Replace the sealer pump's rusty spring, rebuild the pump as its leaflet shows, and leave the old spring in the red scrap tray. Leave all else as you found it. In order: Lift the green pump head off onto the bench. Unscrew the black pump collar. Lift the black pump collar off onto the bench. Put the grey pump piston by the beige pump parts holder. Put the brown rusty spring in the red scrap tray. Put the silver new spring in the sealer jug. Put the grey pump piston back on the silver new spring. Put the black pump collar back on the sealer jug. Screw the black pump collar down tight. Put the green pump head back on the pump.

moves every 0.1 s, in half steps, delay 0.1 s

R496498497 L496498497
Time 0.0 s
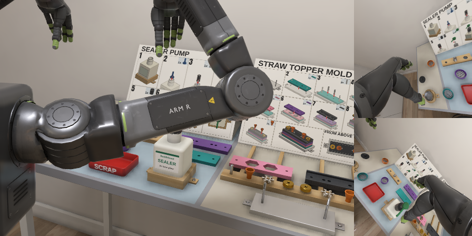C521 R492539469500600500501500600096t515488623i521606624m504606625r487607622l472604602e533550416 L421545505500600500498500400096t515512623i521394624m504394625r487393622l472396602e354539474

hold
Ri501500500r500489501l500498501
Ri502500500m501500500r500458494l502476507 L499498498
R499496498m502500500r502437467l506446496
Rr503451448l507440468
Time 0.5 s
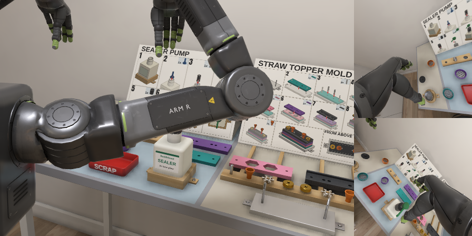C521 R492539469500600500501500600096t515488623i523605624m505606625r488560612l474575609e533550416 L421545505500600499498499400096t515512623i521394624m504394625r487393622l472396602e354539474

Ri501500500r502479458l505464455
Rl501490466
Rl500501485
Ri500499500r500501495
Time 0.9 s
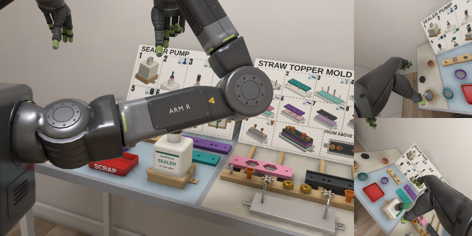C521 R492539469500600500502500600096t515488623i524605624m506606625r490539570l478538562e533550416 L421545505500600499498499400096t515512623i521394624m504394625r487393622l472396602e354539474

R499502498500494500500t500501500m500499500r500500498
R504506498500486500500i500498501r500501497l500500498
R506510499500480500500t500502500i500498501
R508512498500476500500t500503501
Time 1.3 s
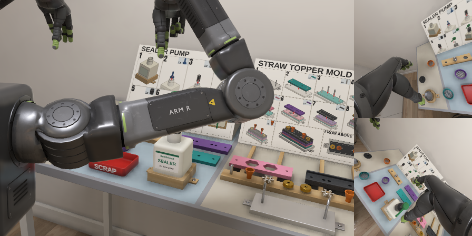C521 R493540469500600500494500600096t515489623i524604625m506605625r490540566l478539560e534552415 L421545505500600500498499400096t515512623i521394624m504394625r487393622l472396602e354539474

R511516499502472499500t500504501i500498500
R511518499502468499500t500510502i500497500m500497500r500500499
R512518501500466500500t500504501i500499500r500499500
R512518501500464500500t500502500i500497500m500495500r500500501
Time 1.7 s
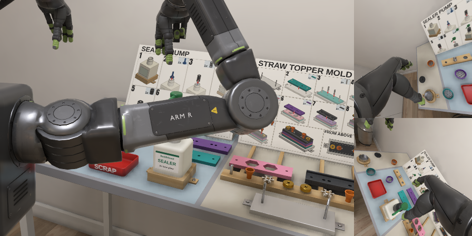C521 R495544469500600500473500596089t515497625i524600625m506603625r490540566l478539559e535555410 L421545505500600500498500400096t515512623i521394624m504394625r487393622l472396602e354539474

R512520501500464500500t500501499i500495500m500495500
R512520501500464500500t500503500m500495500
R513518500500464500500t500504500i500496500m501495500
R513518500500464500500i500497500m501495500r500500499
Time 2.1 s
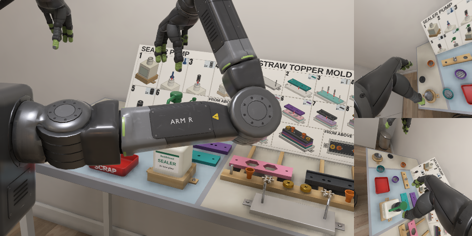C521 R498549470500600500449500586081t515499625i523595625m506597625r490540567l478539559e536558406 L421545505500600500498500400096t515512623i521394624m504394625r487393622l472396602e354539474

R513520500500464500500t500504500i500496500m500495500
R513520500500466500500t500501500i500499500m500499500
R512516501500468500500t500512500i500494500m500494500r500500499l501501499
R509514500500470500500t500501500i500498500m500497500r500500501l501500500
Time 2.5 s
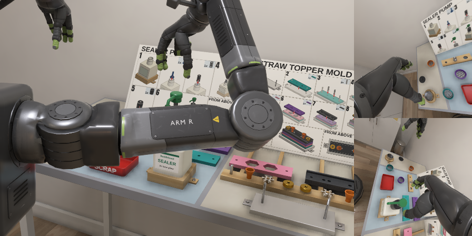C521 R501553470500600500430500572072t515504625i523591626m506592625r490540566l478539559e536560405 L421545505500600500498499400096t515512623i521394624m504394625r487393622l472396602e354539474

R509514500500472500500t500502500i500496500m500495500r500500501
R508514498500476500500t500506500i500496500m500496500r500500499l500500499
R505508497500484500500t501517499i500492500m500492499r500500497l500500498
R501502497500492500500t500501500i500499500m500498500r500501500l500500501
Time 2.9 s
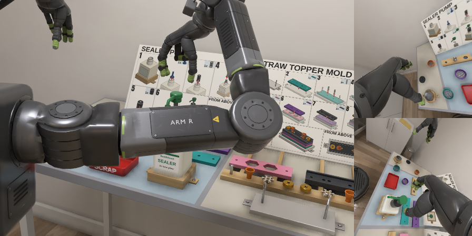C521 R503556470500600500419500559055t515514625i523584626m506585625r490540565l479539558e536560405 L421545505500600499498499400096t515512623i521394624m504394625r487393622l472396602e354539474

Rt500493500i500503500m500502501r500500501
Rm500504501
Rm500502500
hold
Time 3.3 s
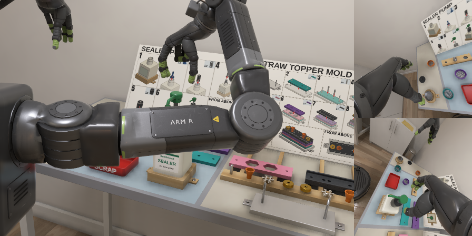C521 R503556470500600500419500558065t515507625i523587626m506587625r490540566l479539560e536560405 L421545505500600500498499400096t515512623i521394624m504394625r487393622l472396602e354539474

hold
R496496497
R495494496
hold
R496496497
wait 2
R496508497t500501500i500499500m500499500
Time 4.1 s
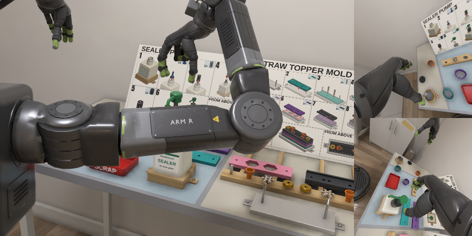C521 R503556470500600500419500558065t515507625i523587626m506587625r490540566l479539560e536560405 L421545505500600500498499400096t515512623i521394624m504394625r487393622l472396602e354539474

R496518497t500509500i500496500m500495500r500500499l500500499
R497528495t500500499i501500500m500499500r500500501l501500500
R497530495t500511499i500494500m500494499r500500499l500501499
R497532495t499500500i500498500m500498500r500500501l500500501
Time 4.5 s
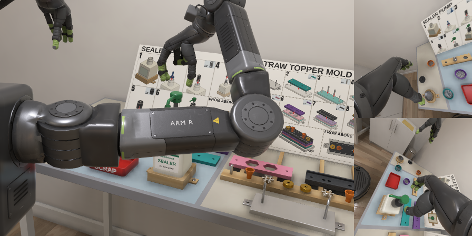C521 R503560470500600500419500558058t515511624i524585626m506584625r490540566l479539559e537562401 L421545505500600499498499400096t515512623i521394624m504394625r487393622l472396602e354539474

R496532497t500506500i500497500m500496500r500500499l500500499
R496530497t500498500i500498500m500499500r500500501l500500501
R498524496m500499500
R498512496i500499500
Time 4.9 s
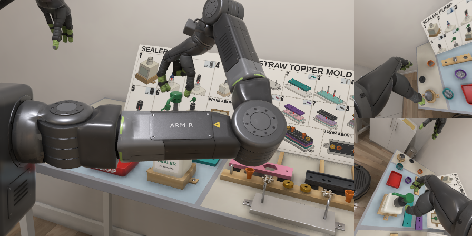C521 R502567469500600500419500558050t515515624i524581626m506580625r490540566l478539559e537563397 L421545505500600499498499400096t515512623i521394624m504394625r487393622l472396602e354539474

R498504496
R496498497
hold
hold
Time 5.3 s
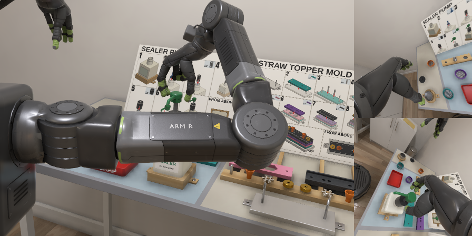C521 R502568469500600500419500558052t515513624i524580626m506580625r490540567l478539560e537563396 L421545505500600499498499400096t515512623i521394624m504394625r487393622l472396602e354539474

Rt500505500i500495500m500495500
hold
Rt500505500i500495500m500495500
Rt500504500i500494500m500495500
Rt500504500i500494500m500495500
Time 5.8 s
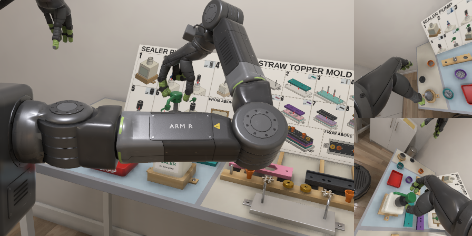C521 R502568469500600500419500558041t515518624i524575626m506575625r490540567l478539560e537563396 L421545505500600499498499400096t515512623i521394624m504394625r487393622l472396602e354539474

Rt500504500i500494500m500495500
Rt500504500i500494500m500495500
Rt500504500i500494500m500495500
Rt500504500i500494500m500495500
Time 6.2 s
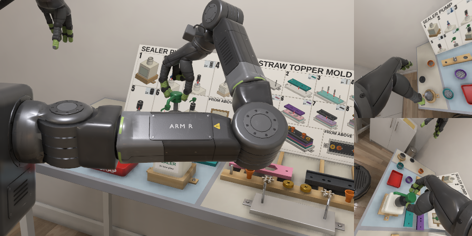C521 R502568469500600500419500558029t515523624i524567626m506568625r490540567l478539560e537563396 L421545505500600499498499400096t515512623i521394624m504394625r487393622l472396602e354539474

Rt500499500i500499500m500495500
Rt500507499i499496499m500497499r500500499l501500499
Rt502522494i498489496m500492496r500500497l501500498
Rt504535487i498483494m499486493l501500497
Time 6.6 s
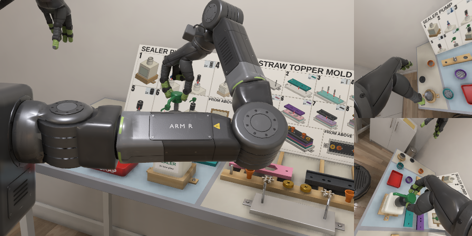C521 R502568469500600500419500558026t515524625i524564626m506565625r490540566l479539559e537563396 L421545505500600499498499400096t515512623i521394624m504394625r487393622l472396602e354539474

Rt504538484i497481492m499484492r500500497
Ri497480492m499483492r500500497l501500497
Rr500500497
Rr500500497l500500498
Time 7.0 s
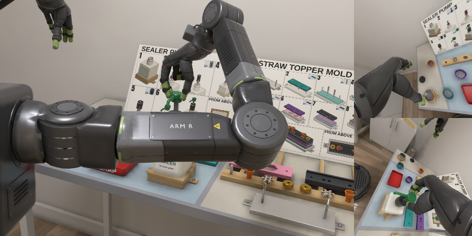C521 R502568469500600500419500558023t515526624i524564625m506565625r490540562l479539556e537563396 L421545505500600499498499400096t515512623i521394624m504394625r487393622l472396602e354539474

Rr500500497l500500498
hold
Rr500501497l500501498
hold
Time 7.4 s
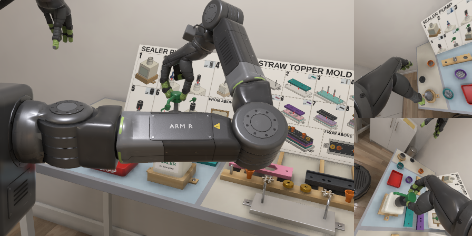C521 R502568469500600500419500558023t515526624i525564625m506565625r490540558l479540553e537563396 L421545505500600500498499400096t515512623i521394624m504394625r487393622l472396602e354539474

R499494498
R499492498r499501499l500501499
R497490499
R496490497
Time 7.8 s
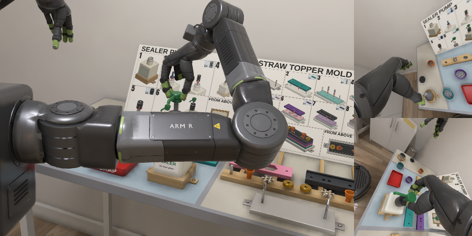C521 R502568469500600500419500558023t515526624i525564625m506565625r490541557l478541552e537563397 L421545506500600499498499400096t515512623i521394624m504394625r487393622l472396602e354539474

Rr500502499l500501499
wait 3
R498488496
R498486496
R498486496
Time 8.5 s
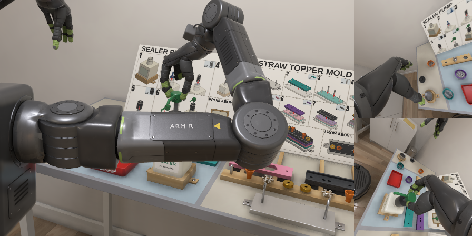C521 R502567469500600500419500558023t515526624i525564625m506565625r490543556l478542551e537563397 L421545505500600500498499400096t515512623i521394624m504394625r487393622l472396602e354539474

R497486499
hold
hold
hold
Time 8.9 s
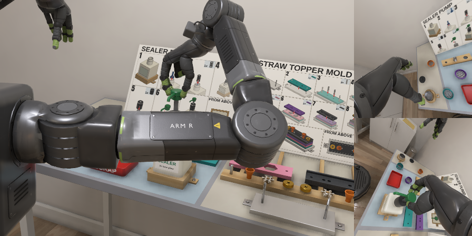C521 R502566469500600500419500558023t515526624i525564625m506565625r490543556l478542551e537562398 L421545505500600500498500400096t515512623i521394624m504394625r487393622l472396602e354539474

R499500498
R499498498
R498482496500502500500
R500464496
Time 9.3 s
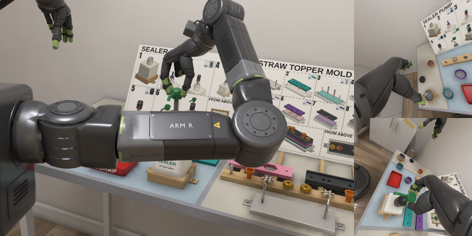C521 R502566469500600500419500558023t515526624i525564625m506565625r490543556l478542551e537562398 L421545506500600499498499400096t515512623i521394624m504394625r487393622l472396602e354539474

R512462485
R529470473
R543480462
R550490453
